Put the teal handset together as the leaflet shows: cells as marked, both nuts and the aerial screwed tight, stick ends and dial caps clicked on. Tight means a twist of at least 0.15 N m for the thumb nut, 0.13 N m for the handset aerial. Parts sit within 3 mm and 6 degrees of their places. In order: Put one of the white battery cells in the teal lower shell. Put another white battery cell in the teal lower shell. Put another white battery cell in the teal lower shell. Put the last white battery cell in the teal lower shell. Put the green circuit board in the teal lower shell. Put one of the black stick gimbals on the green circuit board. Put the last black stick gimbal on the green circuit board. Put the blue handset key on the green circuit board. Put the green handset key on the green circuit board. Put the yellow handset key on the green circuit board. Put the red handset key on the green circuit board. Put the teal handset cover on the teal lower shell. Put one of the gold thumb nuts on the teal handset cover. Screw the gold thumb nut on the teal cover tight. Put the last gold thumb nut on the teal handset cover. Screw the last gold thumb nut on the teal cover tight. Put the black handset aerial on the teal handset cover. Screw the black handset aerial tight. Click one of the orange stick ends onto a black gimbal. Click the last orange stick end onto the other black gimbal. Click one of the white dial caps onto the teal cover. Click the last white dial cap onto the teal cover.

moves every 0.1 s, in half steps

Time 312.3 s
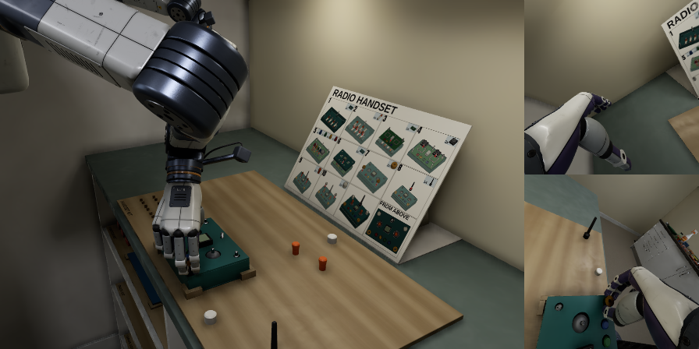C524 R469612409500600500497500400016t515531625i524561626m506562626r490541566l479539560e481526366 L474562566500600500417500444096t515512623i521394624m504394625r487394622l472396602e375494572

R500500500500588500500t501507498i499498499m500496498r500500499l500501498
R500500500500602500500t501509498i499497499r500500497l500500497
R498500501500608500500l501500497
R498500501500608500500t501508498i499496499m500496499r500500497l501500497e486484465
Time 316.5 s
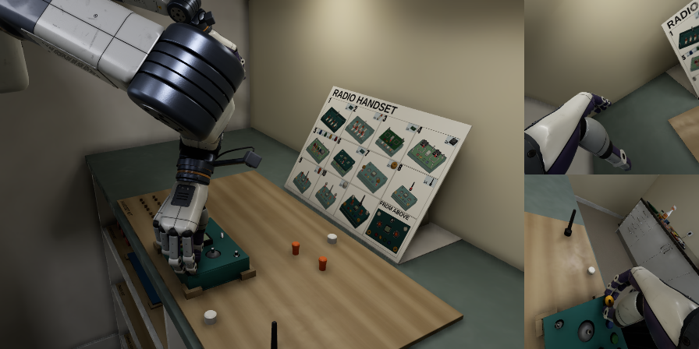C524 R469612409500600501471501404017t515530624i524562625m507562625r490540566l478539559e480526365 L474562566500600500417500444096t515512623i521394624m504394625r487394622l472396602e375494572

R499502498500538500500t500499500i500496500m500501500
R500502500500564500500i499496500m500501500
R500500500500588500500t501503499i499500500m500498499
R502500499500600500500t501508498i499499499m500495499r500500498l501500499e486484465
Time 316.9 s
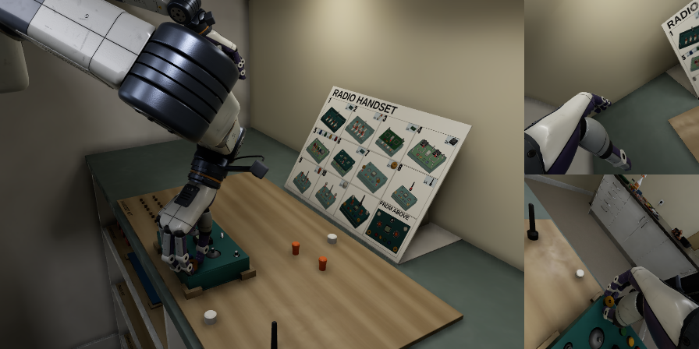C524 R469613409501600500438500422017t515529624i524560626m507563625r490540566l478539559e478525362 L474562566500600500417500444096t515512623i521394624m504394625r487394622l472396602e375494572

R500500500502604499500t501510497i499497498m499494498r500500497l501500497
R500500500502604501500t501508498r500500497
R500500500502606501500t502509498i499496499r500500497l501500497
R500498500501606502500r500500497
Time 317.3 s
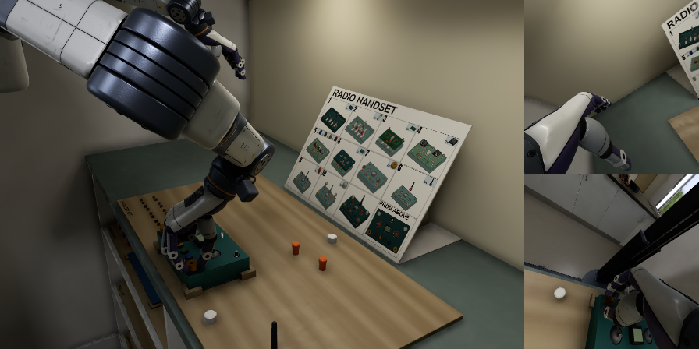C524 R469613409500600500402500479014t515532624i524561625m506561625r490540563l479539556e474522353 L475562566500600500417500444096t515512623i521394624m504394625r487394622l472396602e375494572

R500498500500604500500t501509498r500500497l501501498
R500498500502604499500r500500497l500500498
R500500500502602499500t500510497i499494498m500495498l500500498
R502500499502584499500r500501497l500500498
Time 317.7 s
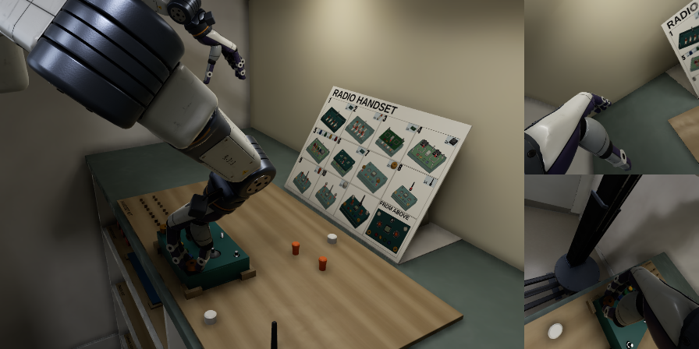C524 R469613409500600500415500553014t515532624i524561625m506561625r490540559l479539553e468515342 L474562566500600500417500444096t515512623i521394624m504394625r487394622l472396602e375494572

R502498499502564499500l500501498
R502498499502536499500
Rr499501499l500501499
hold
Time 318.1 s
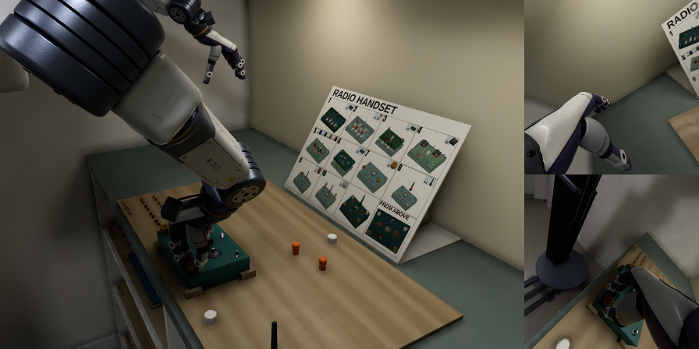C524 R469613409500600500429500570014t514532624i524560625m506561625r490541557l479541551e465511338 L474562566500600500417500444096t515512623i521394624m504394625r487394622l472396602e375494572

hold
Rm500494498r500501499l500501499
Rt501507498i499496499m500496498
R501500502500496500500t500502500i500499500m500498500l501500500
R501500502500490500500t500499500i500501500m500501500r500499501l500499501
R501500502500484500500t500497500i500503500m500503500
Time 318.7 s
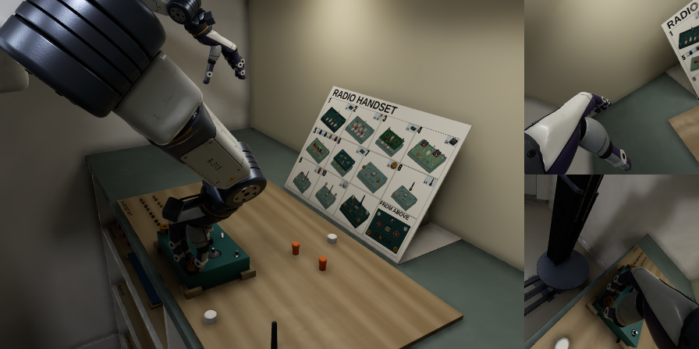C524 R469613409500600501427500568015t514531624i524561625m506561626r490542556l479541551e465512339 L474562566500600500417500444096t515512623i521394624m504394625r487394622l472396602e375494572

R501500502498474501500
R498500501498454501500e521514523
R498500501500430500500i500501500m500502500r500500502l501500501
R500500500500408500500i500501500l501499504
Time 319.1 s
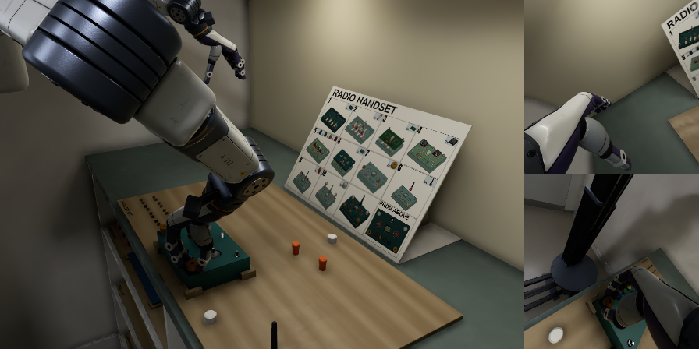C524 R469613409500600500411500546020t514529624i524564625m506564625r490541558l478541552e468515343 L474562566500600500417500444096t515512623i521394624m504394625r487394622l472396602e375494572

R500502500498394501500i500501500
R498502501498388499500r500500502
R498500501498386499500
R498500501498386501500t501500500r500499504l500500502
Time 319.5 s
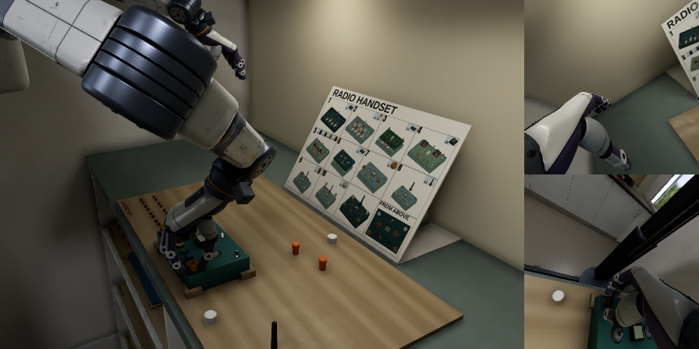C524 R469613409501600501403501477022t514529624i524565625m506565625r490541560l479540556e474522353 L475562566500600500417500444096t515512623i521394624m504394625r487394622l472396602e375494572

R500500500498386501500r500499504e530518556
R498500501498386501500r500500502l500500502
R500500500498390499500r500500501
R498500501498408499500r500500501
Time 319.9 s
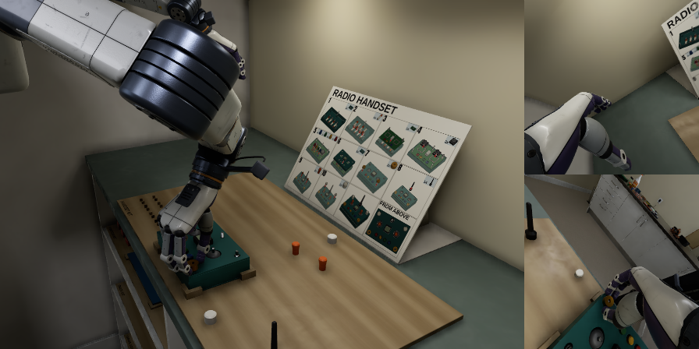C524 R469613409500600500443500418022t515529624i524565625m506565625r490540564l478540558e479525362 L475562566500600500417500444096t515512623i521394624m504394625r487394622l472396602e375494572

R498500501500430500500r500500502l500500501
R499500498500460500500t500499500i500501500
hold
Rl501500501
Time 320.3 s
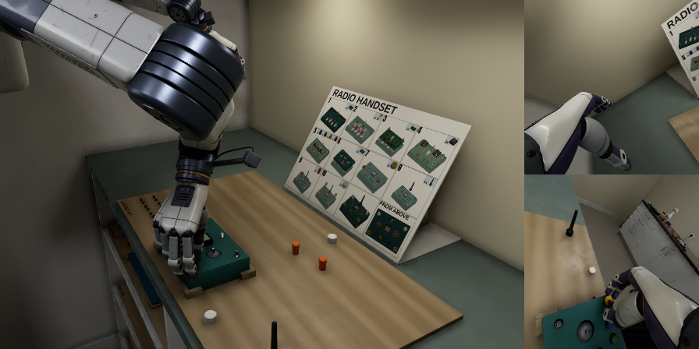C524 R469613409500600500473500404023t515528624i524566625m506565625r490540565l478540559e480526365 L474562566500600500417500444096t515512623i521394624m504394625r487394622l472396602e375494572

hold
hold
R498500501498504501500t500504500i500495500m501495500
R498500501498510501500
R498500501500522500500t500504500i500495500m500495500
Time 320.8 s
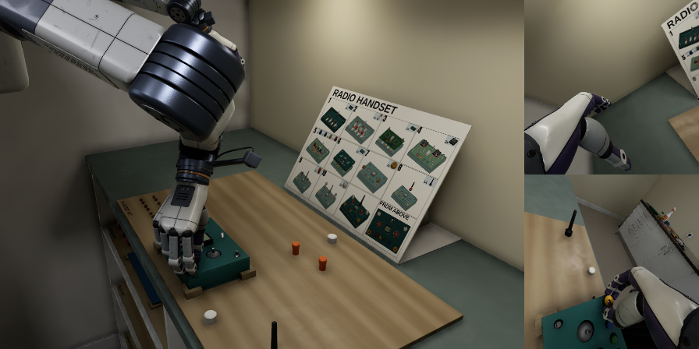C524 R469613409500600500471500404018t515529624i524562625m507562626r490540566l479540559e480526365 L474562566500600500417500444096t515512623i521394624m504394625r487394622l472396602e375494572

R500502500500538500500t500498500i500495500m500494500
R500502500500564500500t500502499i499498499m500498499
R500500500500588500500t501507498i499497499m500497498r500500499l500500499
R502500501502602499500t502513497i499497498m499496497r500500497l500500497
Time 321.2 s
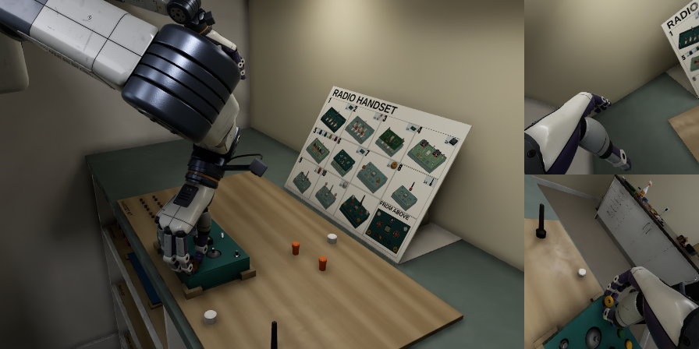C524 R469613409500600499438500422016t514530624i524561625m507560625r490540566l479540559e479526362 L474562566500600500417500444096t515512623i521394624m504394625r487394622l472396602e375494572

R502500499500606500500t502510498
R500500500500606500500t502510497i499495498r500500497
R499498498500604500500r500500497l501501498e475470447
R499498498502602499500i499494498m500496498l501501498
